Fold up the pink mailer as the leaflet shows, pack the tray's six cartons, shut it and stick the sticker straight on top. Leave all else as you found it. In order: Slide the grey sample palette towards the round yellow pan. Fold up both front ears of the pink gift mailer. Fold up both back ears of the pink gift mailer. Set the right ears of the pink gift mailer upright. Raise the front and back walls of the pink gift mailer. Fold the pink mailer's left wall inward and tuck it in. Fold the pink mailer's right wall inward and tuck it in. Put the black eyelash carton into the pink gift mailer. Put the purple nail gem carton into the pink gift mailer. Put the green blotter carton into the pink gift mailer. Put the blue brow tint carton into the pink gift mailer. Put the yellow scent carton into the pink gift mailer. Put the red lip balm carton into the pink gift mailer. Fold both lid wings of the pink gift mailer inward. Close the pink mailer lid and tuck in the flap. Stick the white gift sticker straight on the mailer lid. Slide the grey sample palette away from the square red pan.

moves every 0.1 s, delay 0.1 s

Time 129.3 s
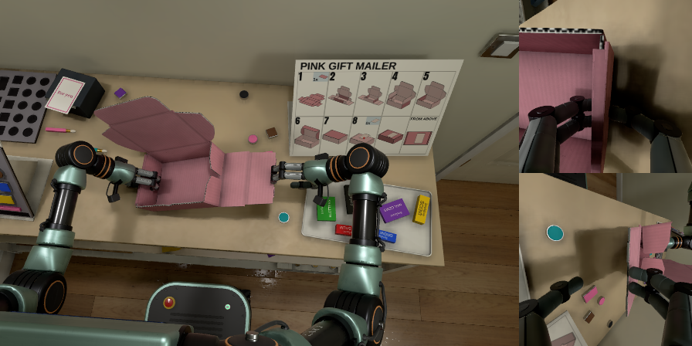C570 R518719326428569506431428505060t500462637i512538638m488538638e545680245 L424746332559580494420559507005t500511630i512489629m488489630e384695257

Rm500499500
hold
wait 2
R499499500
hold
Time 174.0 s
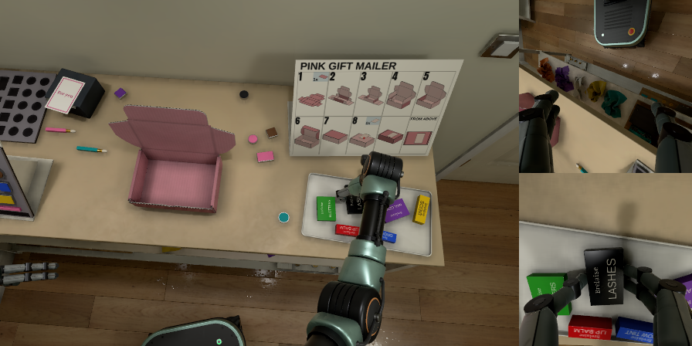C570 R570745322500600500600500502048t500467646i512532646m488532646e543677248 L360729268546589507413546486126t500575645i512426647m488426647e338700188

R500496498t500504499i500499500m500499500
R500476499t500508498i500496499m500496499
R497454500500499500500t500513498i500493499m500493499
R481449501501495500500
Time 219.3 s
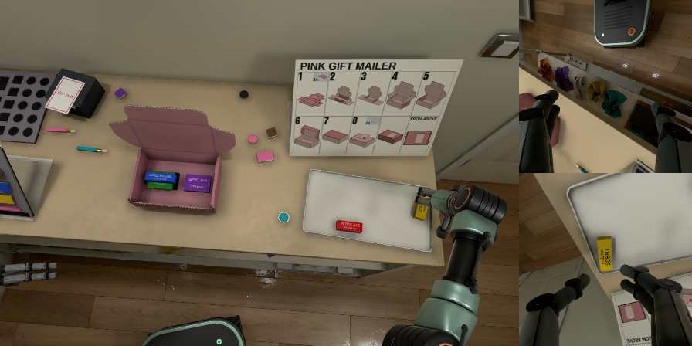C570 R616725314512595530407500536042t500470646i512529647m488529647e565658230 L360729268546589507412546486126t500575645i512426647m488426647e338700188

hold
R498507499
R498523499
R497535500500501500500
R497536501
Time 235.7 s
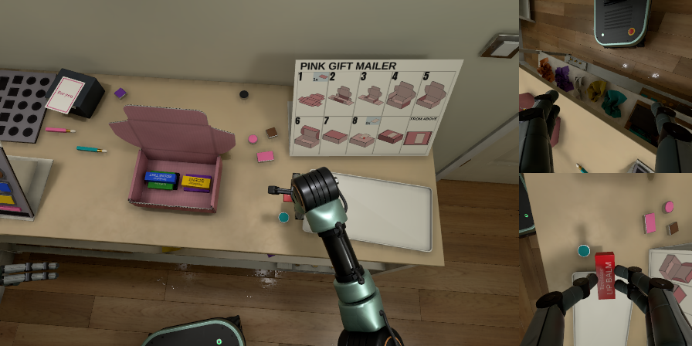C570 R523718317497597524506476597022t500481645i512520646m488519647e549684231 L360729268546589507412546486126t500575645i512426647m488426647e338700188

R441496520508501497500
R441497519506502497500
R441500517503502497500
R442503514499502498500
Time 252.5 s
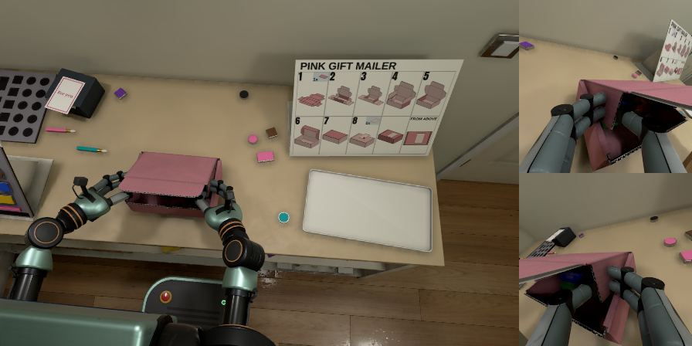C570 R468722322459544580590533528001t500492646i512510646m488510648e483682200 L416721328556543570583469454001t500512646i512494646m488493648e378682210

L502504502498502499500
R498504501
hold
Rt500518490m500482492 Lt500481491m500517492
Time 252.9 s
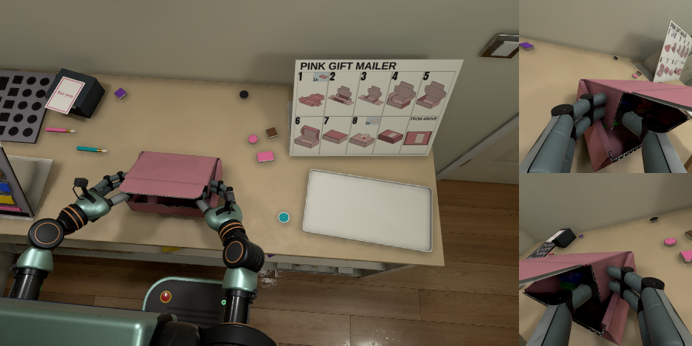C570 R468722323459543580590534528001t500492646i512510646m488510648e483681199 L416722328556543571583468454001t500512646i512494646m488493648e377682210

Rt500509496i500493498m500491497 Lt500491496i500508497m500508496
Rt500499500i500500501m500501500 Lt500501500i500500501m500499500
Rt500498500i500502500m500502500 Lt500502500i500498500m500498500
Rt500498500i500503500m500503500 Lt500503500i500497500m500497500
Rt500497500i500504500m500503500 Lt500503500i500496500m500497500
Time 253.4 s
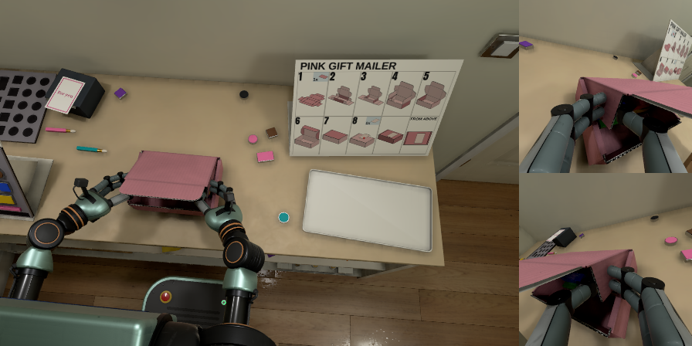C570 R468723322458544580590534528005t500490646i512511646m488512648e484681199 L417722328557543570582468453005t500514646i512493647m488491648e377682210

Rt500491500i500510501m500508499 Lt500508500i500490500m500489499
Rt500490499i500513500m500509498 Li500486500m500487498
Ri500511500m500508498 Lt500504499i500487500m500488498
Ri500503500 Li500495500m500494499
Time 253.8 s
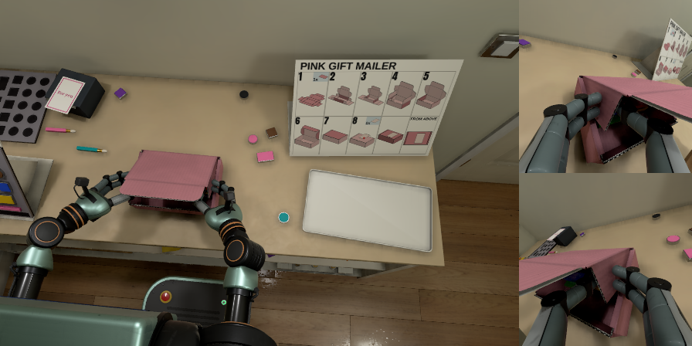C570 R468723323457544579589535529019t500483646i512519646m488519647e484682200 L417723328558544569582467453020t500520646i512484646m488482647e377682211

Ri500497500m500500499 Lm500501500
R499494492m500498500 L500495492i500502500
R499486480m500497501 L499487481
R503482473i500498501 L493481474
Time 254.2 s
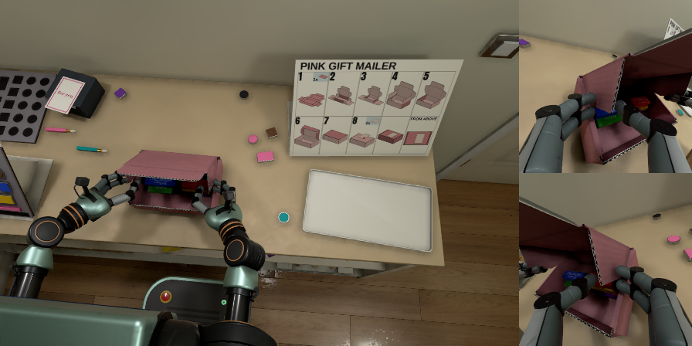C570 R468723322457544579589535529026t500479645i512521646m488522646e484681199 L417722327558544569582467453025t500521645i512479646m488478646e377682210

R510481472 L485481473
R522485478m500499500 L473486481
R536492486 L461493491
R535498493 L465498498
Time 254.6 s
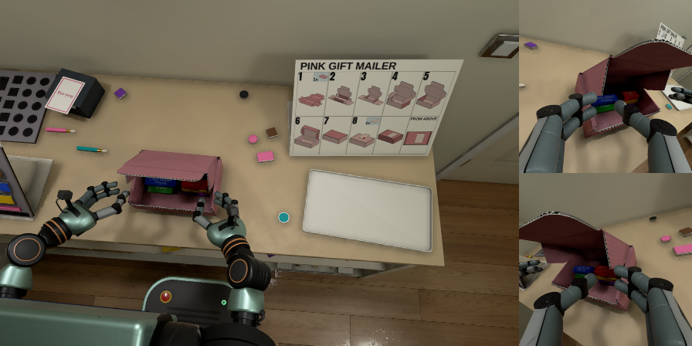C570 R472715311457544579589535529024t500479645i512520647m488520647e491676188 L410715317558544569582467453024t500521645i512480646m488480646e367676200

R517500498 L483500501
R504500500
L500500500
hold
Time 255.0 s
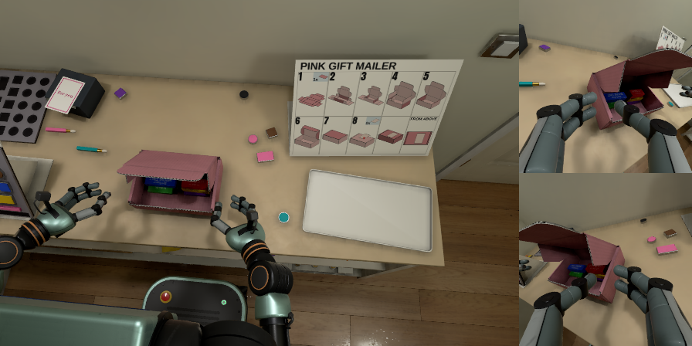C570 R481715309457544578589535529024t500479645i512520647m488520647e509672186 L401715317558544569582467452024t500521645i512480646m488480646e349673202

hold
hold
R500501501 L500501502
hold
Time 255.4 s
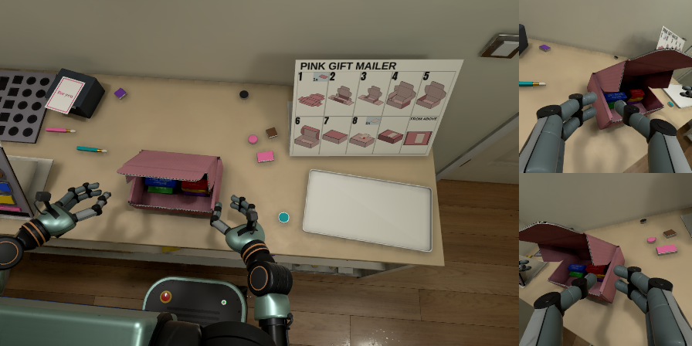C570 R481715309457544579589535529024t500479645i512520647m488520647e509672186 L401715317558544569582467453024t500521645i512480646m488480646e350673201

hold
hold
Rt500492501i500508500m500508500 L497496522494502498500t500496500i500504500m500504500
L495493546487504496500
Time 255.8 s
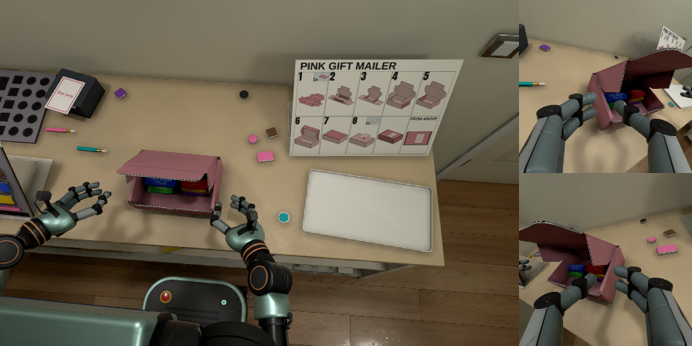C570 R481715309457544579589535529024t500479645i512520647m488520647e509673186 L401715318558544568581466453024t500521645i512480646m488480646e350673202

L492492557484505496500t500496500i500504500m500504500
R499499502501499499500t500497500 L493494558484505496500t500496500i500504500m500504500
R500495501505495495500 L499495555484505495500t500496500i500504500m500504500
R500490499510490491500 L506495550483505495500t500496500i500504500m500504500
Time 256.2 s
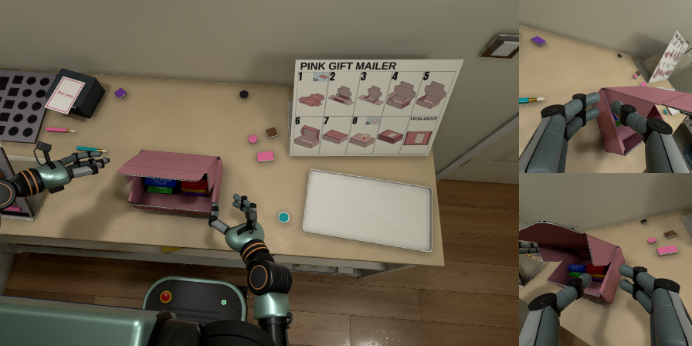C570 R481715310456544579589533531039t500471646i512527647m488528647e509673186 L399712342566554552575451456014t500516645i512485646m488485646e343681230

R500485498514486488500 L512497539485504496500t500496500i500504500m500504500
R500483498516483486500 L515500526488504497500t500496500i500504500m500504500
R499482499517482484500 L516503516491503498500t500496500i500504500m500504500
R498481499518482484500 L516504512492502498500t500496500i500504500m500505500
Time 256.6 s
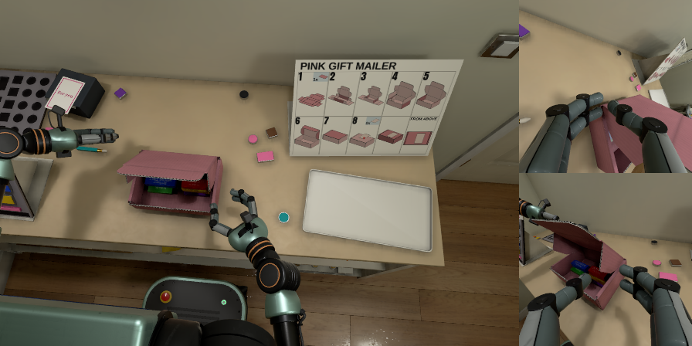C570 R481709309447537576584507554040t500471646i512527647m488528647e517671187 L404712357572559536569438463005t500511645i512489646m488489646e352685256

R497481499518482484500 L517505509492502498500t500496500i500504500m500505500
R497483500517483484500 L517505508492503498500t500496500i500504500m500505500
R497482500518482484500 L517505509492503498500t500499499i500501499m500501499
R497481500518482484500 L517505510492502498500t500493497i500506498m500506498
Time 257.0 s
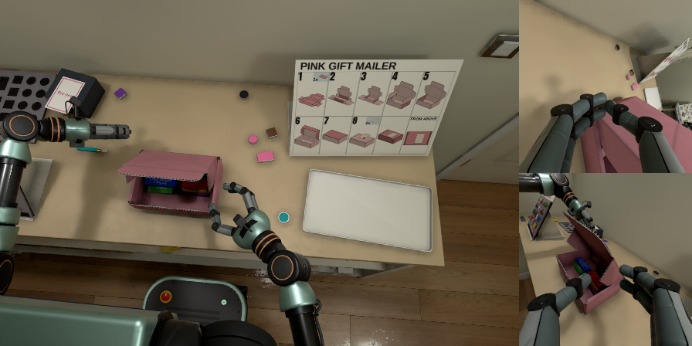C570 R480701309436532570564472572040t500471646i512527647m488528647e528668191 L412715361576560526565431469000t500506645i512494646m488494647e361684266

R497482500518482484500 L517506509492502498500t500486493i500511495m500511495
R496482500517482484500 L520507508491503498500t500483491i500514494m500514494
R493484501516484485500 L529509506490503497500m500512494
R489486503514486487500 L540511503489504496500
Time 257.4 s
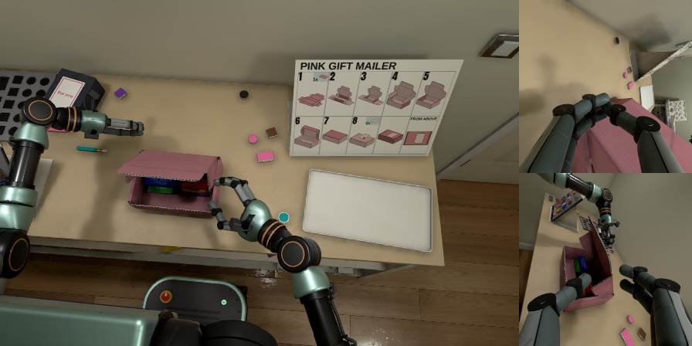C570 R478694310426532560534441574040t500471646i512527647m488528647e539665198 L420718365578560514562425476000t500502643i512497645m488497645e368682276

R486493504509491493500 L546514499488504497500t500486492
R484500505 L548515495489503497500
R482503506 L549515491490503497500
R481503507500500499500 L549514489490503497500
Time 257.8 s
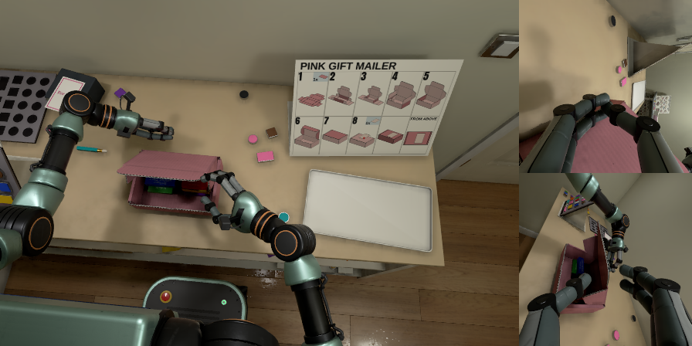C570 R472692312423533555520431569040t500471646i512527647m488528647e533671201 L441725364582557500557419486000t500502643i512497645m488497645e381676286

R480505510 L540513488492502498500
R478507513 L529514487495502499500
R478507513 L513513487498501500500
R479506512 L504510487499500500500
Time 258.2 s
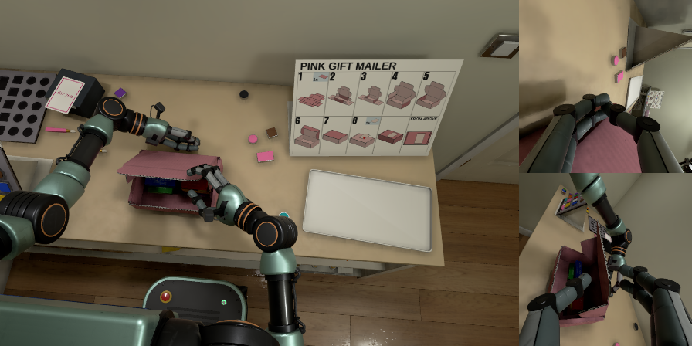C570 R463695317424533555520431569040t500471646i512527647m488528647e512682205 L457731359583554491554416493000t500502643i512497645m488497645e390671292

R487503507 L500506490
R495500501
R500500499
hold
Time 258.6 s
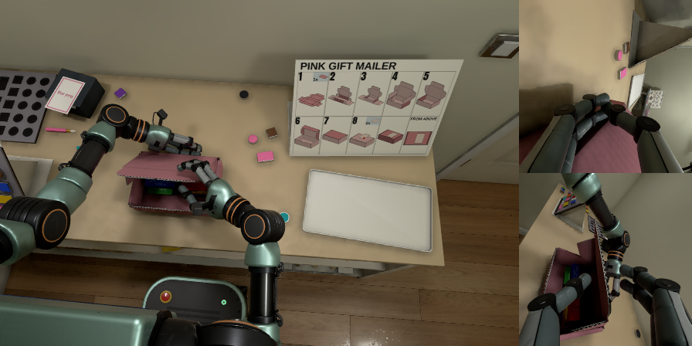C570 R459696320424534555520431570040t500471646i512527647m488528647e500685209 L457733356583554491554416493000t500502643i512497645m488497645e391672289

hold
hold
R499498498 L498498499
L498497498
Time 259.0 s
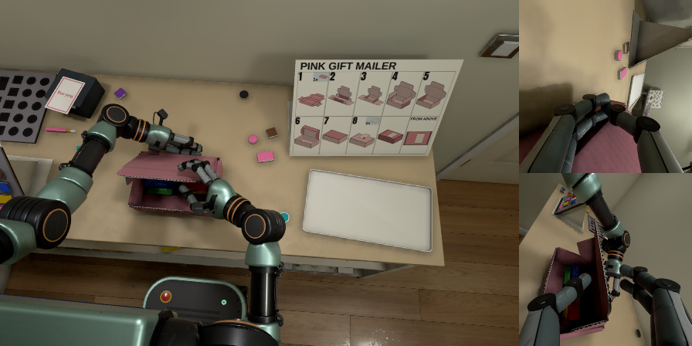C570 R459696320424534555520431570040t500471646i512527647m488528647e500685209 L457733356583554491554416493000t500502643i512497645m488497645e391672289

L499498498
hold
hold
Rt500505500i500495500m500495500
Rt500506500i500494500
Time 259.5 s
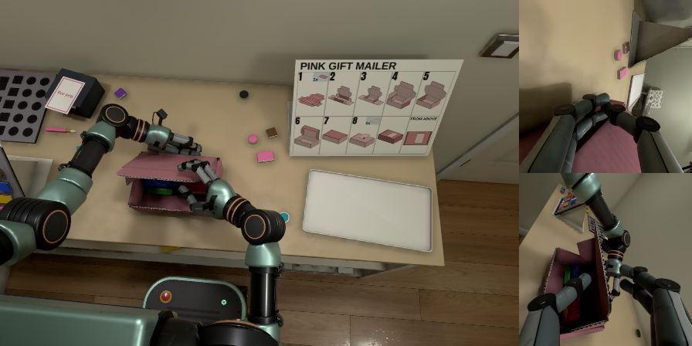C570 R459696320424534555520431570040t500471646i512527647m488528647e500685209 L457733356583554491554416493000t500502643i512497645m488497645e391673289

Ri500494500m500494500
Rt500506500i500494500m500494500
Rt500506500i500494500m500494500
Rt500506500i500494500m500494500
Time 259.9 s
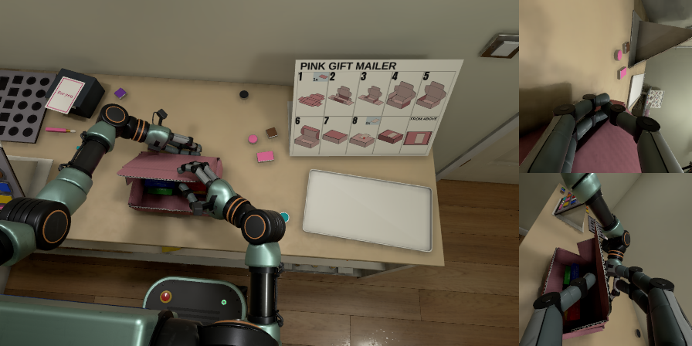C570 R459696320424534555520431570025t500478646i512520647m488521647e500685209 L457733356583554491554416493000t500502643i512497645m488497645e391673289

Rt500506500i500494500m500494500
Rt500506500i500494500m500494500
Rt500506500i500494500m500494500
Rt500506500i500494500m500494500
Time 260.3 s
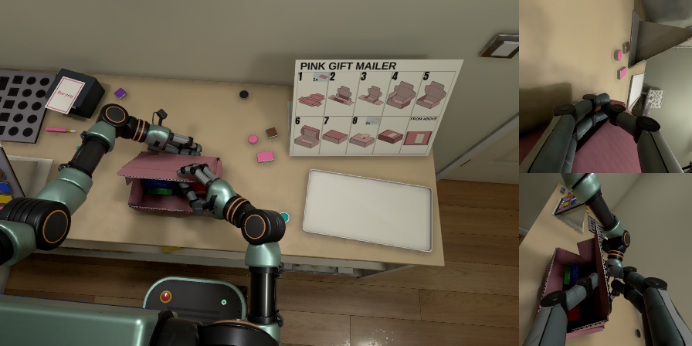C570 R459696320424534555520431570011t500486646i512513647m488514647e500685209 L457733356583554491554416493000t500502643i512497645m488497645e391673289

Rt500506500i500494500m500494500
Rt500506500i500494500m500494500
R499500498501500500500i500495499m500494499
R499505494509499497500t500508496i500493496m500494497
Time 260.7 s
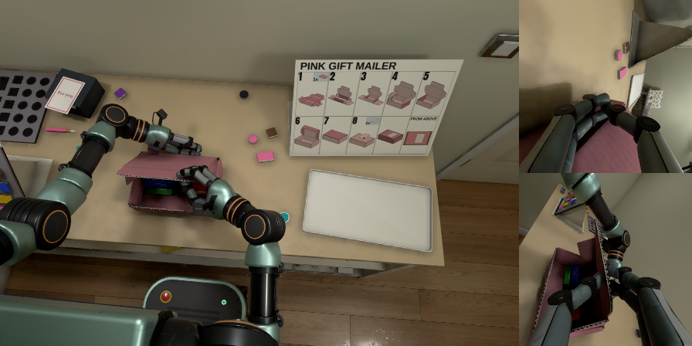C570 R459696320424534555520431569000t500491646i512508648m488508647e500685209 L457733356583554491554416493000t500502643i512497645m488497645e391673289

R498510491517498493500t500516491i500487493m500488494
R498512491520498490500t500521487i500482490m500484491
R499511493521498490500
R499512495522499490500i500480490m500484492
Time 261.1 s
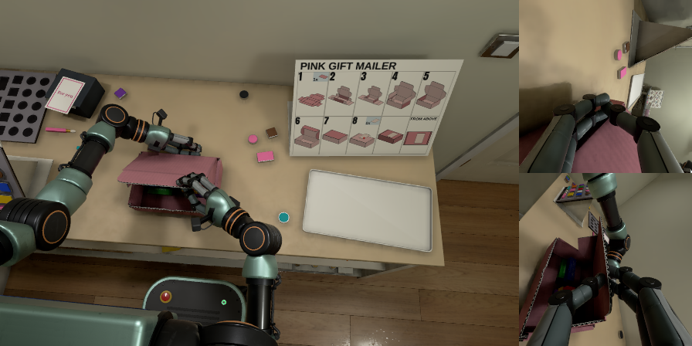C570 R458699317425528560510415552000t500493645i512509647m488507646e498683203 L457733355583554491554416493000t500502643i512497645m488497645e391672289

R499513496522499489500i500479490m500485493
R499514496522499489500i500478490
R499515498521499489500
R499515501521500488500
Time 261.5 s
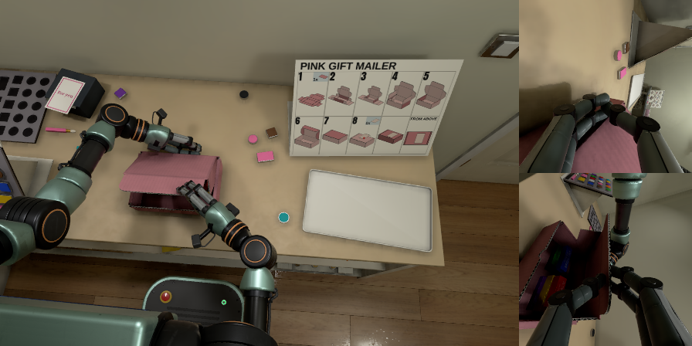C570 R458704315427518566497403522000t500494644i512511647m488506646e495681198 L456733356583555491554416493000t500502643i512497645m488497645e391672289

R499514503521501488500
R498514504521502488500
R498513504521502488500
R499512505522502488500
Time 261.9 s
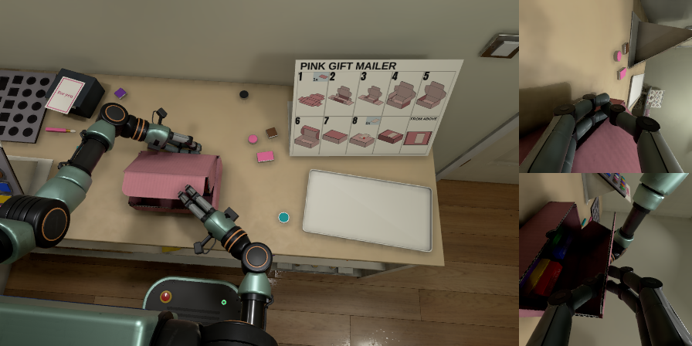C570 R458709315429508570481402492000t500493645i512509646m488506646e493681198 L456733356583554491554416492000t500502643i512497645m488497645e391672290

R499510507521502488500
R499509508521502487500
R499509508520503488500
R499509508520503488500t500522488i500481492m500486494
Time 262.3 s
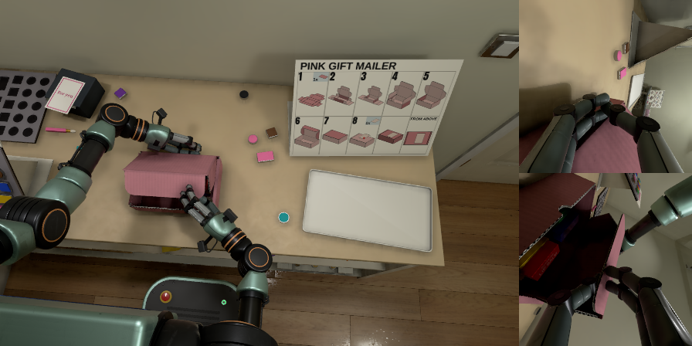C570 R458712317431498573465414464000t500492645i512508646m488506646e491683201 L456733356583554491554416493000t500502643i512497645m488497645e391672290

R499508508519503488500
R499506506512502492500
hold
hold
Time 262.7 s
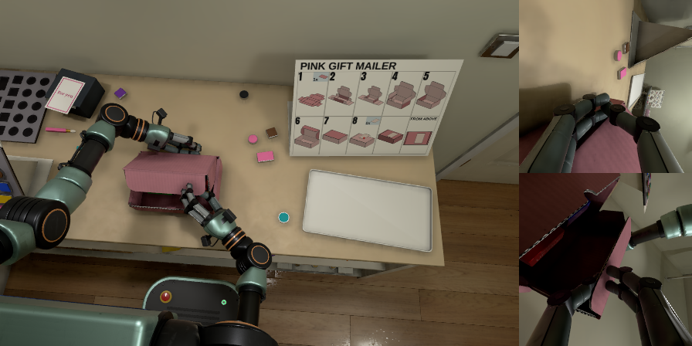C570 R458714319432489573455428447000t500491646i512509647m488506646e491685206 L456733356583555491554416493000t500502643i512497645m488497645e391672289

hold
R499497500490500502500t500512494i500489496m500493497
R499492499481500506500t500499500i500499500m500499500
R499490497478499509500t500498500i500502500m500501500
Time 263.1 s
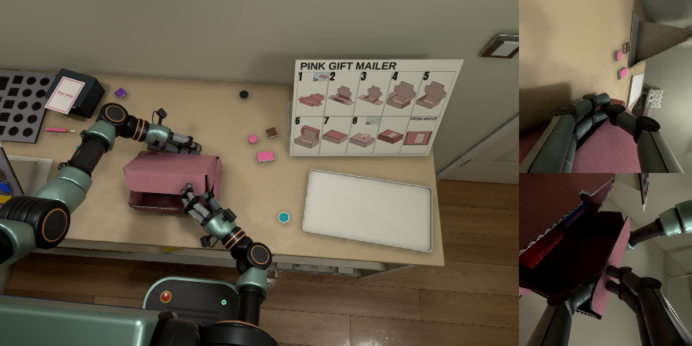C570 R458713319432493573458422453000t500491646i512508647m488507646e491684205 L456733356583554491554416493000t500502643i512497645m488497645e391672290

R499490496478499510500t500497500i500504500m500503500
R500489495477499510500t500497499i500505500m500504500
R501488495478499510500t500493499i500509500m500508500
R503486494478499511500i500508500m500509501
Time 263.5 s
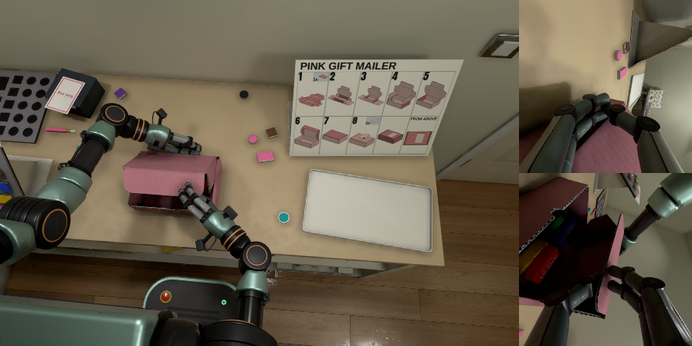C570 R458709317431506572472406481008t500487646i512513647m488511646e491682200 L456733356583555491554416493000t500502643i512497645m488497645e391672289

R506486493479500510500t500496500i500507500m500509501
R517485484483500508500i500502499m500504500
R528485476487500506500i500499500m500501500
R536486474491500505500i500498500m500498500
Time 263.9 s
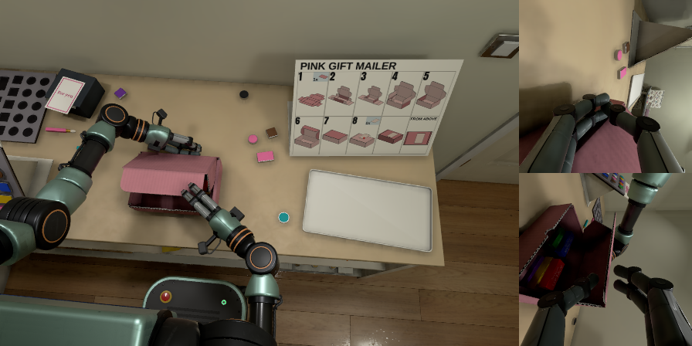C570 R464704312429517568485401508020t500482645i512519646m488519647e499680195 L456733356583554491554416493000t500502643i512497645m488497645e391672289

R539489477494500503500i500498500
R527494486
hold
hold
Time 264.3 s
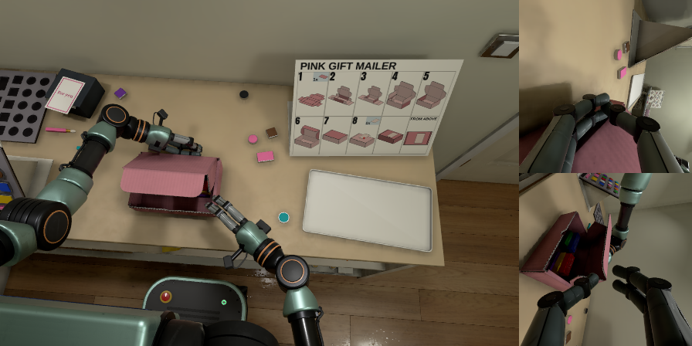C570 R477701304428519567488402516019t500482646i512518646m488517647e527668190 L457733355583555491554416493000t500502643i512497645m488497645e391672289

hold
hold
hold
R501500498
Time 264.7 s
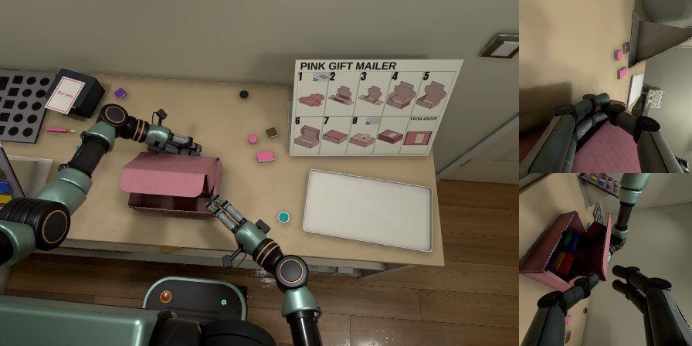C570 R476701305428519567488402516018t500482646i512517646m488517647e527668189 L456733356583554491554416493000t500502643i512497645m488497645e391672289

R501500498
hold
hold
R499497504490501502500t500497500i500503500m500504500
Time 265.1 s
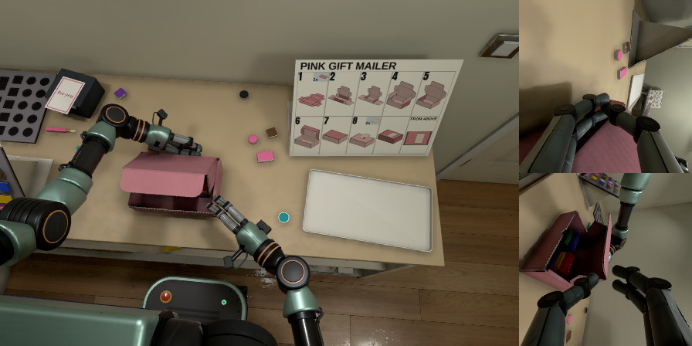C570 R477701304428519567488402516018t500482646i512517646m488517647e528667189 L457733356583555491554416493000t500502643i512497645m488497645e391672289

R498495509480501504500t500488500i500511500m500512500
R498494512476501505500t500488500i500512500m500512500
R498495512474501505500m500509500
R497495513472501505500t500496500
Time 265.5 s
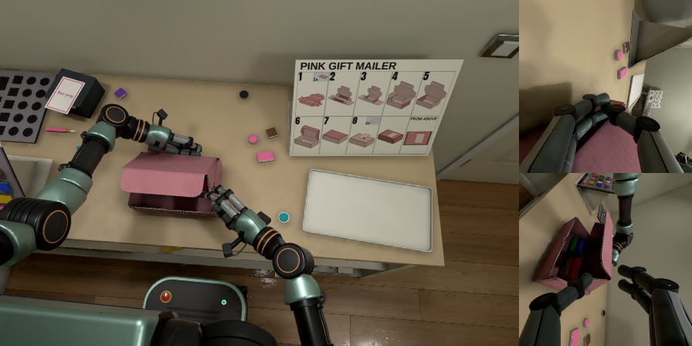C570 R476700308427533561494409542038t500471646i512527646m488527647e531668194 L457733356583555491554416493000t500502643i512497645m488497645e391672289

R497495514471501506500
R496495514471501506500
R496495513470501506500
R497495514469501506500
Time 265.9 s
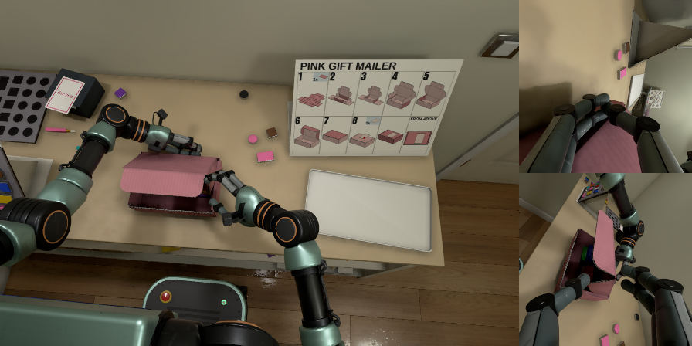C570 R475698314424549544502435576043t500469646i512530646m488530647e531675208 L457733356583555491554416493000t500502643i512497645m488497645e391673289

R497495515469501506500
R497496515470501505500
R497496514470501505500
R497496514470501506500
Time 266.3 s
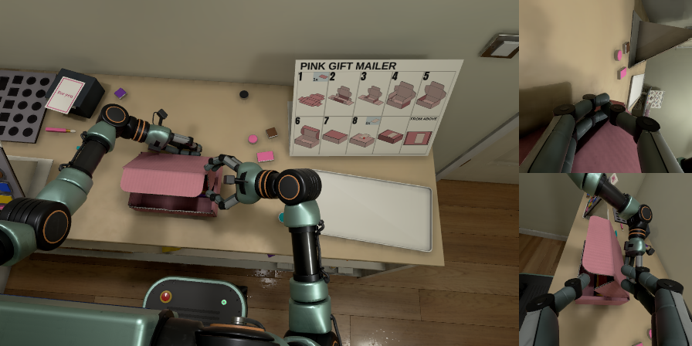C570 R474697320420557521508475596043t500469646i512530646m488530647e524682228 L457733356583555491554416493000t500502643i512497645m488497645e391673289

R497496514470501506500
R494497513471501505500
R487501512472501505500
R476506508477501504500
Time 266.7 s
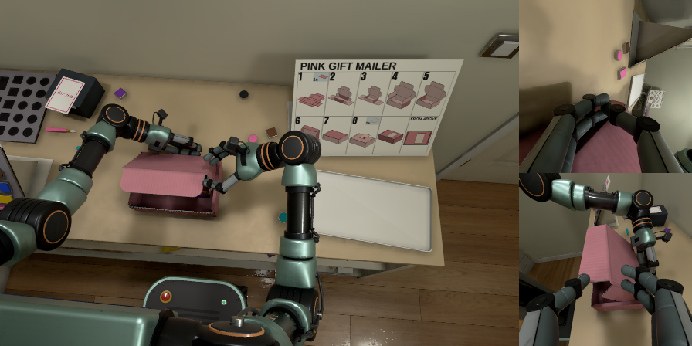C570 R472696326415553498509519598043t500469646i512530646m488530647e517684248 L457733356583555491554416493000t500502643i512497645m488497645e391673289

R464512501488500502500
R462515496 L498499497
R472515494 L497499495500499500500
R487511496 L497499495
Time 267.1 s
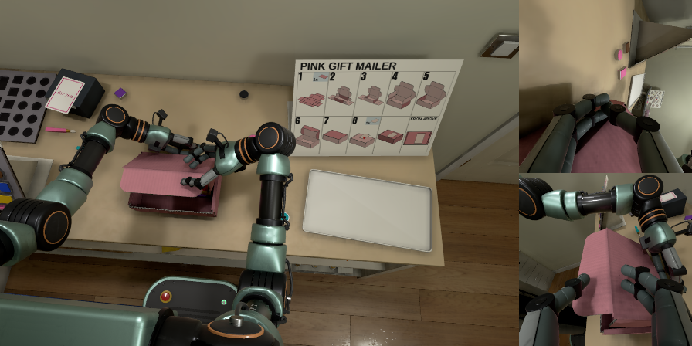C570 R458702327414549489509535593043t500469646i512530646m488530647e502685255 L456733355583554491554416493000t500502643i512497645m488497645e391673288

R496506497 L499499497501499500500
R500502499
hold
hold
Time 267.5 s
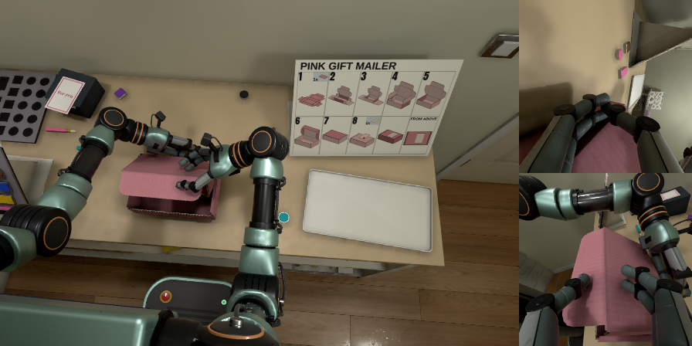C570 R456704326414549490509535593044t500469646i512530646m488530647e499686253 L456733355583555492554416493000t500502643i512497645m488497645e391675286

R500501497507500499500
R500503495515500498500
R500504494518500498500
R501505495518501498500
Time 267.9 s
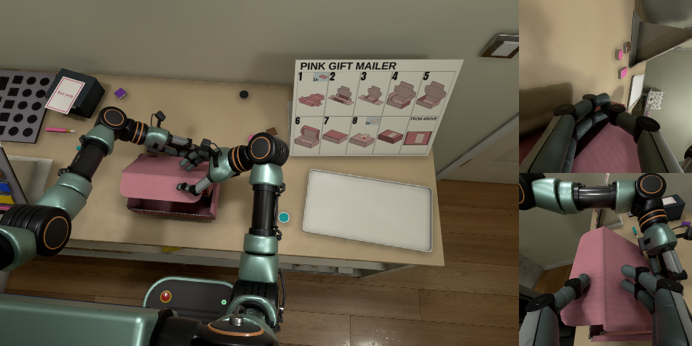C570 R456705325415552497509521597044t500469646i512530646m488530647e499687250 L456733355583555492554416493000t500502643i512497645m488497645e391675286

R500507495518501498500
R499509494517500498500
R499511493516500499500
R499513493516500499500t500503499
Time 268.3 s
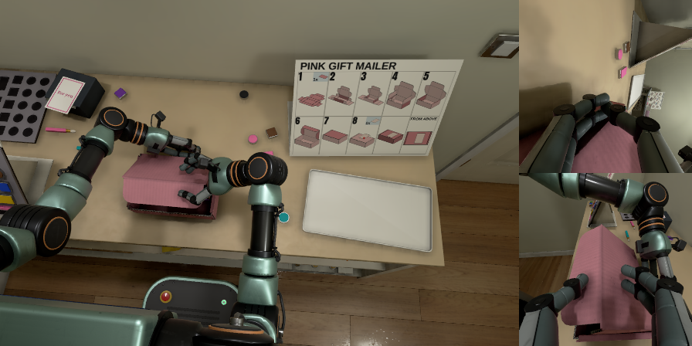C570 R456709323416554511510496599045t500467646i512530646m488530647e498688240 L456733354583555492554416493000t500502643i512497645m488497645e391675286

R499514493517500498500
R499514495518500498500
R499515497518500498500
R500516498518500498500t500504500
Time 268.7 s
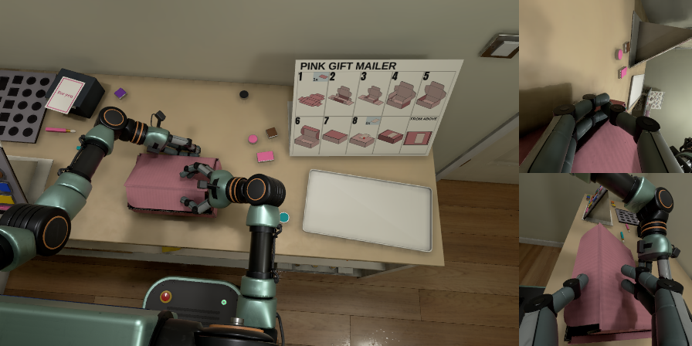C570 R456715321417551523509472595046t500467645i512530646m488530647e498689229 L456733355583555492554416493000t500502643i512497645m488497645e391674286

R499517498516500499500
R499518497513501499500
R499518496509501500500t500506499
R499515496504500500500
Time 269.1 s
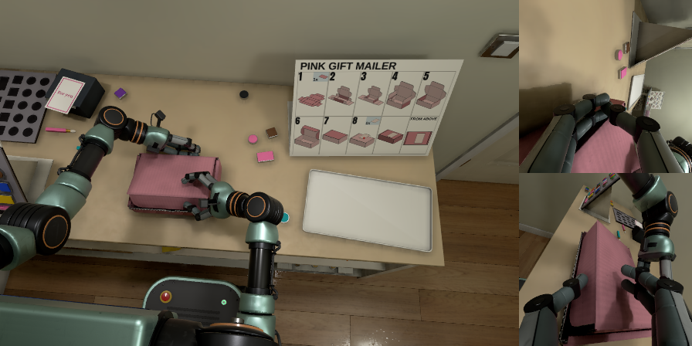C570 R456722319418547533508453588046t500467646i512530646m488530647e497688222 L456733355583555492554416493000t500502643i512497645m488497645e391674287

R497509498495500500500t500506499
R496502499488501501500
R496499500485501502500
R496500498482500502500t500504500
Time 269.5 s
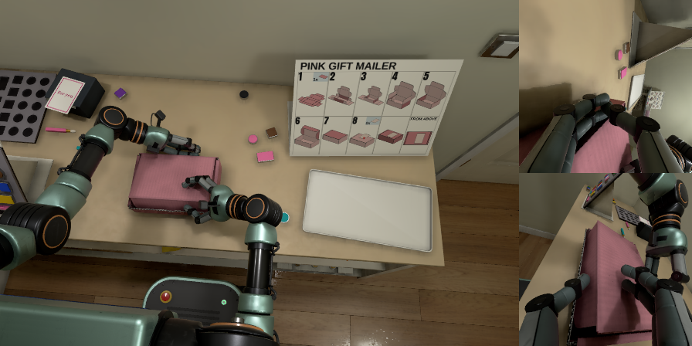C570 R456725318418549529509461592043t500470645i512530646m488531647e496688222 L456733355583555492554416493000t500502643i512497645m488497645e391674287

R496503495481500502500
R497505494481500502500t500500501
R498508493484500501500t500497500m500496499
R499510493489500501500t500496500
